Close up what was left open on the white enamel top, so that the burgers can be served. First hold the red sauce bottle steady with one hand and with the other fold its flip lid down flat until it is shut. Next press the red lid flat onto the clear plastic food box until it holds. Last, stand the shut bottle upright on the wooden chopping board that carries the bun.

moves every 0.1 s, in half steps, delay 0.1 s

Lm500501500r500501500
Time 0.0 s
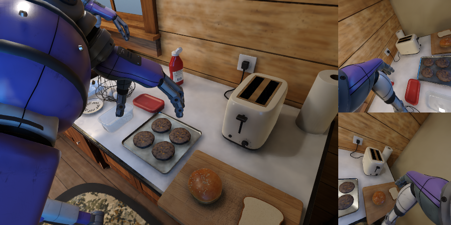C541 R484561330500600500600500509096t515488623i521606624m504606625r487607622e461535255 L439564444500600500400500491096t515512623i521394624m504394625r487393622e372575445

L508504508498496500500t500494501i500506501m500506500r500506500
L523510524496490499500t500489501i500511501m500512500r500512500
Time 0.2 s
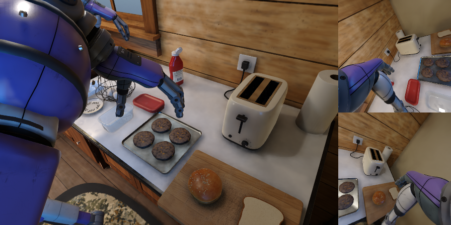C541 R484561330500600500600500509096t515488623i521606624m504606625r487607622e461535255 L440564445500600499400500490096t515511623i521396625m504396625r487395622e372575445

L540518540495484497500t500488501i500512501m500512500r500512500
L556522553493480494500t500494500i500505500m500505500r500505500
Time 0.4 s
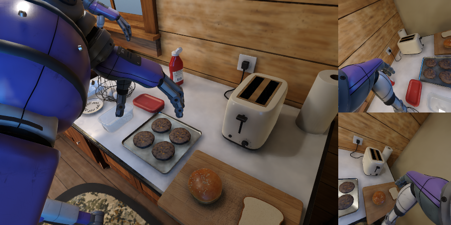C541 R484561330500600500600500509096t515488623i521606624m504606625r487607622e461535255 L444566449501600497401501484082t515502624i521405626m504405625r488404622e373574445

L564526562491476494500t500499500i500500499r500504500
L566528564491474494500t500488501i500506501m500504500
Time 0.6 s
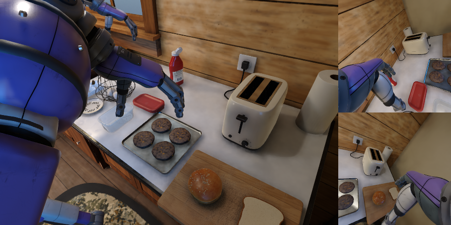C541 R484561330500600500600500509096t515488623i521606624m504606625r487607622e461535255 L452569455503600494403501476079t515500624i521406625m504405625r488406622e374573446

L567528566491472494500t500498500i500502500m500503500
L569528569493472494500t500490500i500506501m500503500
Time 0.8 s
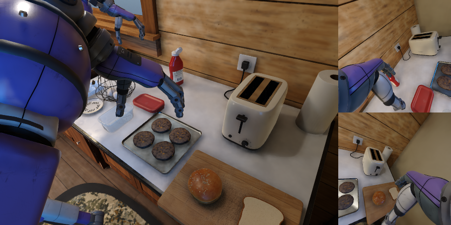C541 R484561330500600500600500509096t515488623i521606624m504606625r487607622e461535255 L457571460505599491405502468072t515495625i521409626m504408625r488408622e375571446

L567528566493472494500t500504499i500499499
L569530567492472492500
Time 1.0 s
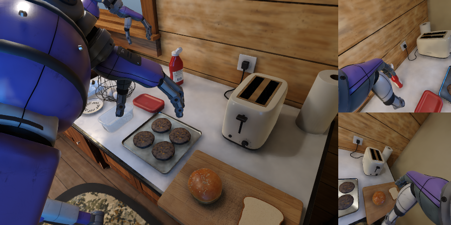C541 R484561330500600500600500509096t515488623i521606624m504606625r487607622e461535255 L467575469508599488410502456067t515492625i521411626m504409625r488408622e379565446

L568528564492474492500
L567528566492472492500i500499500
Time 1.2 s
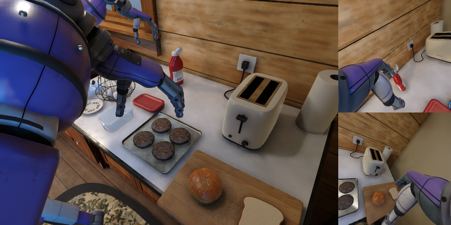C541 R484561330500600500600500509096t515488623i521606624m504606625r487607622e461535255 L474578476512598485415502448073t515497624i521409625m504409625r488408622e384560446

L567528566494472492500
L569528567493472494500
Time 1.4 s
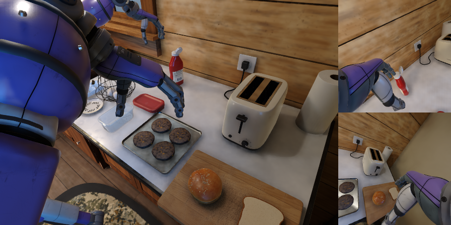C541 R484561330500600500600500509096t515488623i521606624m504606625r487607622e461535255 L482581484515597483421502439073t515497624i521409625m504409625r488408622e390555445

L565526560493474494500
L560524554493476494500
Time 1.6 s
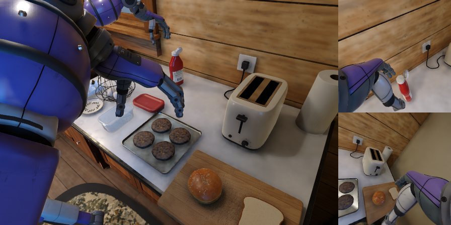C541 R484561330500600500600500509096t515488623i521606624m504606625r487607622e461535255 L489584490518597481427500431073t515497624i521409625m504409625r488408622e400550443

L551520548495480495500
L537512535497486495500
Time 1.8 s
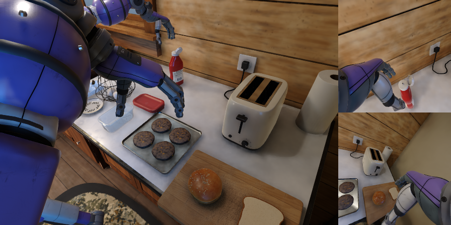C541 R484561330500600500600500509096t515488623i521606624m504606625r487607622e461535255 L494587495521596480432500426073t515497624i521409625m504409625r488408622e411550439

L524508522499490496500
L512506511
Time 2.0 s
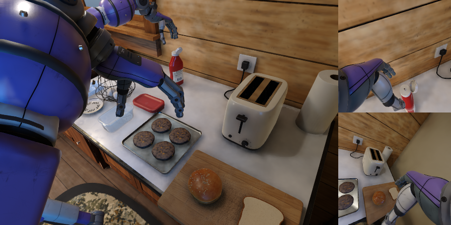C541 R484561330500600500600500509096t515488623i521606624m504606625r487607622e461535255 L497587498523595480435500424073t515497624i521409625m504409625r488408622e418551436

L507502506500498498500
hold
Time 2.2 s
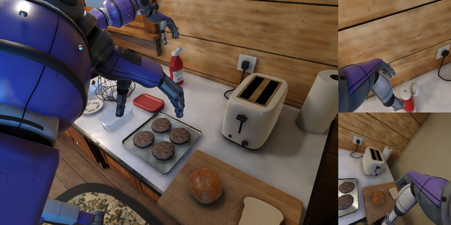C541 R484561330500600500600500509096t515488623i521606624m504606625r487607622e461535255 L498588498524595480436500423073t515497624i521409625m504409625r488408622e421552435

hold
L500502500
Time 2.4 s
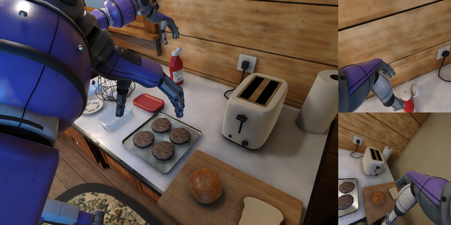C541 R484561330500600500600500509096t515488623i521606624m504606625r487607622e461535255 L498588498524595480436500423073t515497624i521409625m504409625r488408622e422552434

hold
hold
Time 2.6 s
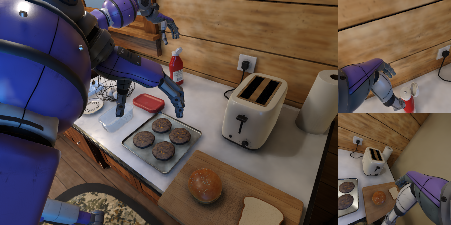C541 R484561330500600500600500509096t515488623i521606624m504606625r487607622e461535255 L498588498524595480436500423073t515497624i521409625m504409625r488408622e421552435

L505514497
L508530494
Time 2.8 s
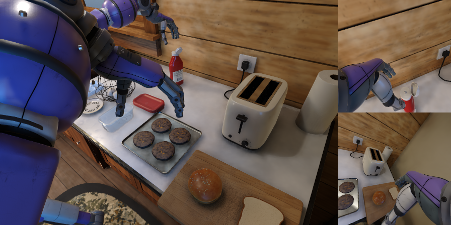C541 R484561330500600500600500509096t515488623i521606624m504606625r487607622e461535255 L498589498524595480436500423073t515497624i521409625m504409625r488408622e421553435

L508540494
L508542492
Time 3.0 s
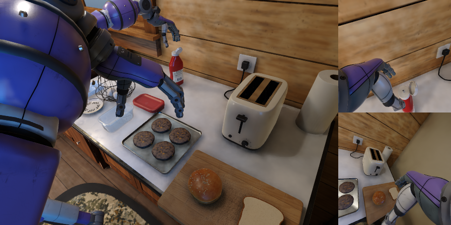C541 R484561330500600500600500509096t515488623i521606624m504606625r487607622e461535255 L499594497524595480436500423073t515497624i521409625m504409625r488408622e419554436

L508542492500500502500
L508540492
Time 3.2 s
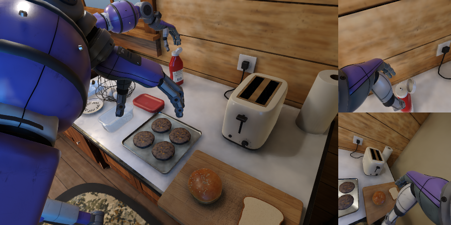C541 R484561330500600500600500509096t515488623i521606624m504606625r487607622e461535255 L500598496523595480436500423073t515497624i521409625m504409625r488408622e418555437

L508536492
L505530495
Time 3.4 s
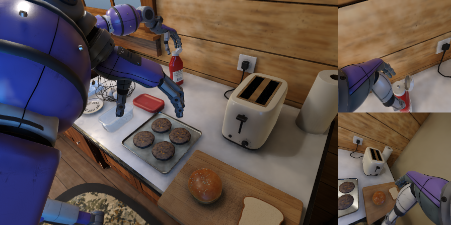C541 R484561330500600500600500509096t515488623i521606624m504606625r487607622e461535255 L501602495523595480436500423073t515497624i521409625m504409625r488408622e418557437

L505518497
L502504498
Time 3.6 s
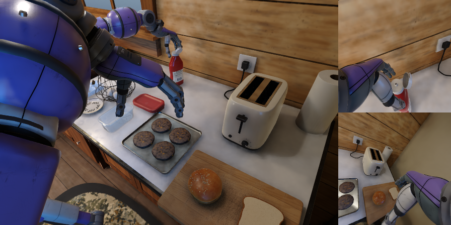C541 R484561330500600500600500509096t515488623i521606624m504606625r487607622e461535255 L501605495523595480436500423073t515497624i521409625m504409625r488408622e418558437

hold
Lt500496500i500504500m500503500r500503500
Lt500490500i500509500m500508500r500508500
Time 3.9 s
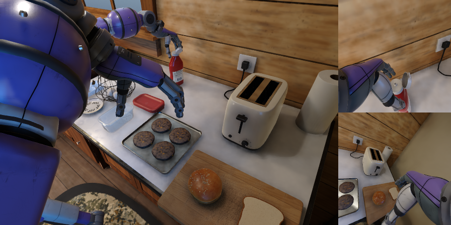C541 R484561330500600500600500509096t515488623i521606624m504606625r487607622e461535255 L501604495523595480436500423073t515497624i521409625m504409625r488408622e418558437

Lt500487500i500513500m500512500r500512500
Lt500487500i500513500m500512500r500512500
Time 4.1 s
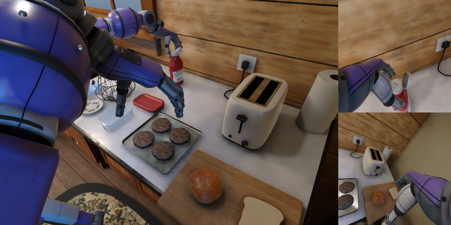C541 R484561330500600500600500509096t515488623i521606624m504606625r487607622e461535255 L501604495523595480436500423062t515491624i521415625m504414625r488413622e418558437

Lt500489500i500512500m500512500r500512500
Lt500490500i500512500m500512500r500512500
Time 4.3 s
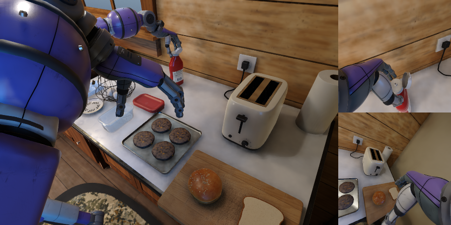C541 R484561330500600500600500509096t515488623i521606624m504606625r487607622e461535255 L501604495523595480436500423046t515484624i521423625m504422625r488421622e418558437

Lt500491500i500511500m500512500r500512500
Lt500502500i500501500m500500499r500506500
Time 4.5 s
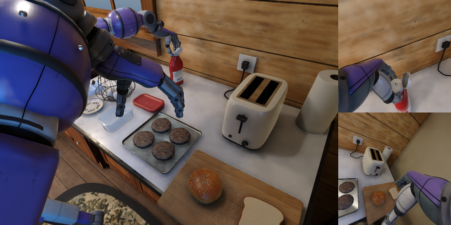C541 R484561330500600500600500509096t515488623i521606624m504606625r487607622e461535255 L501604495523595480436500423035t515479624i521429626m504430626r488429622e418558437

Lt501486496i499508497m500501498
Lt503468489i499517494m500505496
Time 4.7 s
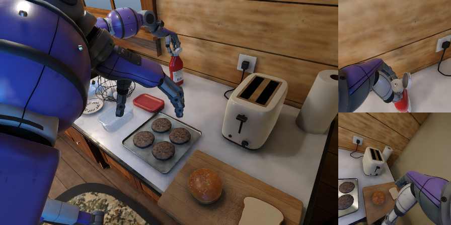C541 R484561330500600500600500509096t515488623i521606624m504606625r487607622e461535255 L501604495523595480436500423036t515480625i521429626m504430625r488433622e418558437

Lt505458483i499524491m500511496
Lt505461484i499525492
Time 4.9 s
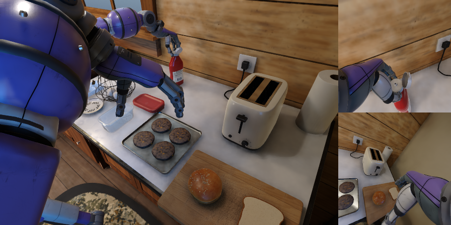C541 R484561330500600500600500509096t515488623i521606624m504606625r487607622e461535255 L501604495523595480436500423032t515477624i521429625m504430624r488433622e418558437

Lt505460483i499528490m501513496r500503500
hold
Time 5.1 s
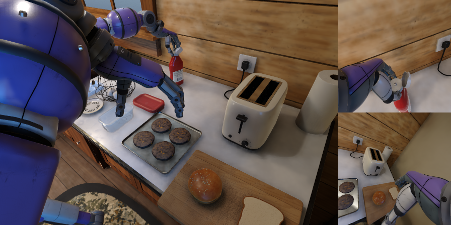C541 R484561330500600500600500509096t515488623i521606624m504606625r487607622e461535255 L501604495523595480436500423031t515476623i520429625m503430624r488433622e418558437

Lm501513496
L500496500
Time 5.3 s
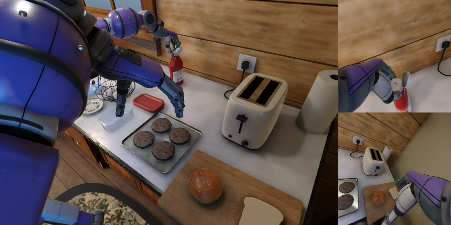C541 R484561330500600500600500509096t515488623i521606624m504606625r487607622e461535255 L501604495523595480436500423031t515476624i520429625m504431624r488436622e418558437

L500474500
L500448500
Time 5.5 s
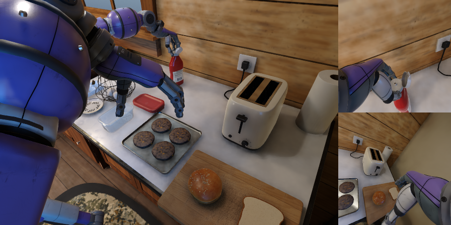C541 R484561330500600500600500509096t515488623i521606624m504606625r487607622e461536255 L501604495523595480436499423031t515476624i520429625m504431624r488436622e418557437

L501422496
R500500498 L499412485
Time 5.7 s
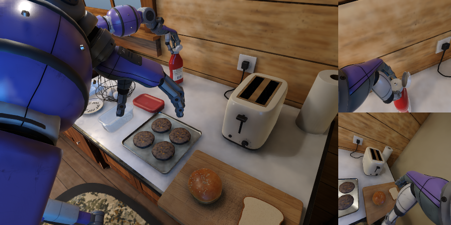C541 R484561330500600500600500509096t515488623i521606624m504606625r487607622e461535255 L501598495523595480436500423031t515476624i520429625m504431625r488436622e419554436

R505506505508500502500e497498493 L503422460500504500500
R511514515516500502500e497500487 L505444431500510500500e443472518
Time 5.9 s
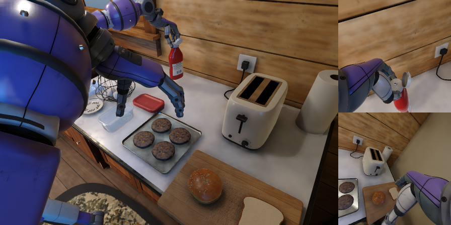C541 R484561330500600501600500509096t515488623i521606624m504606625r487607622e461535255 L502588493523595480436500423031t515476624i520429625m504431625r488436622e416549437

R519524525522500501500e503516486 L506464409500512500500
R526530532528498502500 L508480399498512500500
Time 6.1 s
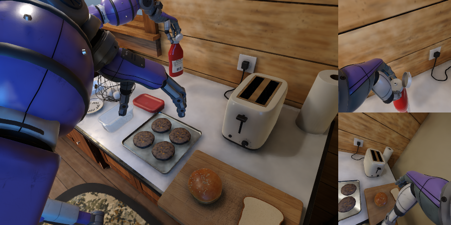C541 R486563333499600508600500509096t515488623i521606624m504606625r487607622e461537253 L502583484522595480433500426031t515476624i520429625m504431625r488436622e409548439

R529534535534498504500 L509490395498512500500
R531534536536500504500e517562489 L509490395498514500500
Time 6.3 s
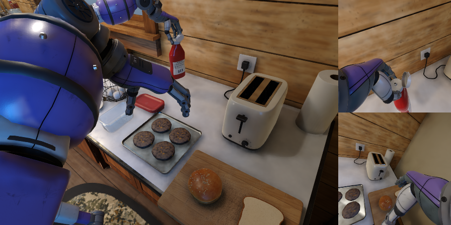C541 R489566337498598519600500510096t515488623i521606624m504606625r487607622e463542252 L503582473521595479430500429031t515476624i520429625m504431625r488436622e404547441

R529536537534500504500e516566491 L507488395498514500500e488498506
R529536537534498504500 L507488395500514500500e491496502
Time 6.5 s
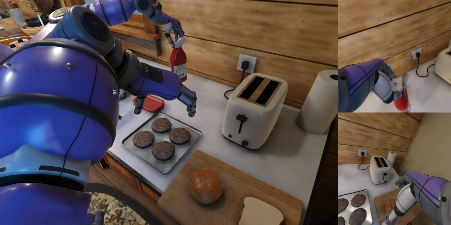C541 R492570342496595532600501510096t515488623i521606624m504606625r487607622e464549251 L504581462521595477426500433031t515476624i520429625m504431625r488436622e402547441

R530538540536498504500 L510490394500514500500
R531536538536500504500 L510490394498514500500
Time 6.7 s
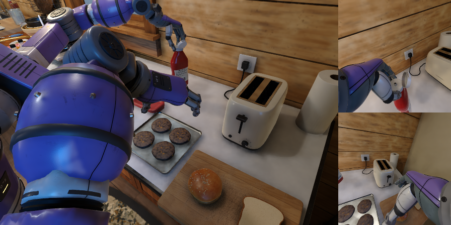C541 R495574346494590543599501511096t515488623i521606624m504606625r487607622e465556250 L505581450520595477423500436031t515476624i520429625m504431625r488436622e402546441

R529536537536500504500 L509490395498512502500
R529536537536500502500 L509488397498512502500
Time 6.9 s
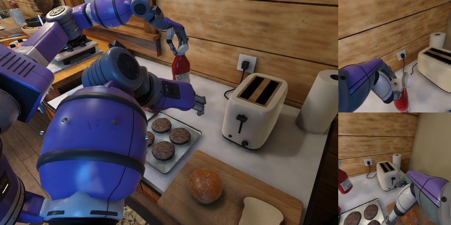C541 R498577350493585552599501511096t515488623i521606624m504606625r487607622e466559250 L506580441519595476420500439031t515476624i520429625m504431625r488436622e402546441

R531538538536500502500 L509488395498514500500
R530538540534500504500 L509490397500514500500
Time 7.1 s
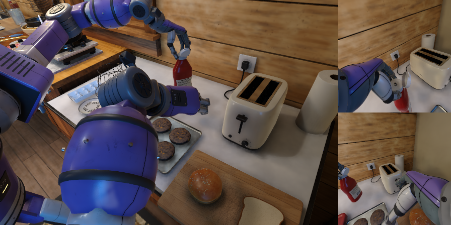C541 R502581356492575566599501511096t515488623i521606624m504606625r487607622e466569250 L507579427517595474417500444031t515476624i520429625m504431625r488436622e405542439

R530540541534500504500 L507490395500514500500
R528538539536500504500 L509488395498512500500
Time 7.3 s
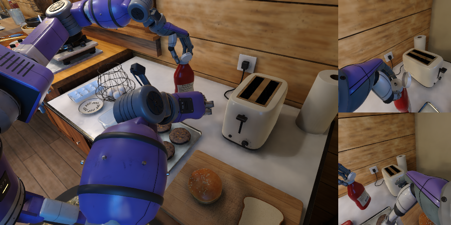C541 R505585361491566574599501512096t515488623i521606624m504606625r487607622e466576252 L508578415516595474414500448031t515476624i520429625m504431625r488436622e407539437

R527536537534500504500 L508488401498512500500e533480479
R525532534530500503500 L508490412500512500500
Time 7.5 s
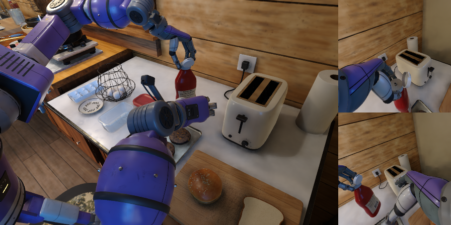C541 R508589365489555583599501512096t515488623i521606624m504606625r487607622e465583254 L509577404515595473412500452031t515476624i520429625m504431625r488436622e411537435

R517524526522500501500 L505494440500508500500
R511516517514500501500 L502494462
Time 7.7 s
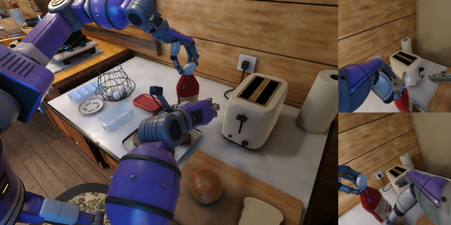C541 R511592369489547588599500512096t515488623i521606624m504606625r487607622e464588256 L509577395513595473410500456031t515476624i520429625m504431625r488436622e414535433

R505506507 L500496482500502500500
R501502504502500500500 L499494494
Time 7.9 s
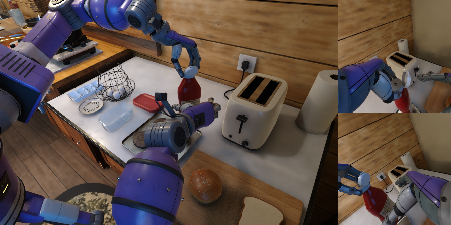C541 R512593370489543589599500513096t515488623i521606624m504606625r487607622e464589257 L510577391513595473410500457031t515476624i520429625m504431625r488436622e415534432

R500500502502500500500 L498496500
R500500500 L498496500498500500500
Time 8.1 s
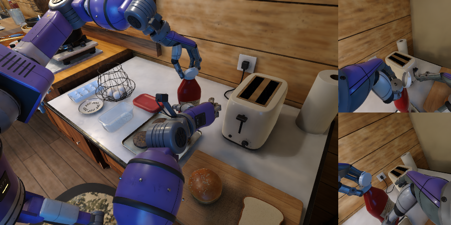C541 R512593371488543590599500513096t515488623i521606624m504606625r487607622e464590257 L510577391513595473410500457031t515476624i520429625m504431625r488436622e415534432

hold
hold
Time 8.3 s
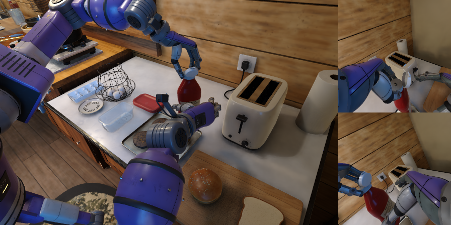C541 R512593371488542590599500513096t515488623i521606624m504606625r487607622e464590257 L510577391513595472410500457031t515476624i520429625m504431625r488436622e415534432

R496508516 Lt504461483
R495518534500498500500
